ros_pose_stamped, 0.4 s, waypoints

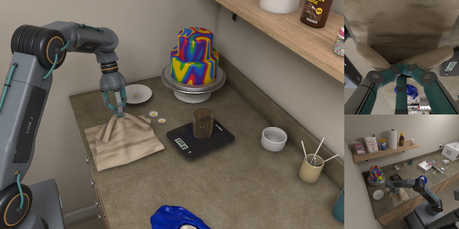R 447 305 123, 0 -41 -91, 88 -44 20, 0, tips 0 -4 148, 4 5 149, -10 6 147. Camera 253 -604 844, 32 71 -62, 92 -40 1
pose: {position: {x: 0.4471, y: 0.3049, z: 0.1227}, orientation: {x: 0.842, y: 0.498, z: -0.104, w: 0.179}}
gripper: {position: 0.0000}
thumb: {thumb_x: 0.0000, thumb_y: -0.0039, thumb_z: 0.1483}
index: {index_x: 0.0037, index_y: 0.0048, index_z: 0.1487}
middle: {middle_x: -0.0104, middle_y: 0.0059, middle_z: 0.1472}

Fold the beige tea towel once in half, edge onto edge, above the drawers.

pose: {position: {x: 0.4470, y: 0.3048, z: 0.1228}, orientation: {x: 0.842, y: 0.498, z: -0.104, w: 0.180}}
gripper: {position: 0.0403}
thumb: {thumb_x: 0.0000, thumb_y: 0.0253, thumb_z: 0.1276}
index: {index_x: -0.0300, index_y: -0.0174, index_z: 0.1160}
middle: {middle_x: 0.0212, middle_y: -0.0122, middle_z: 0.1205}
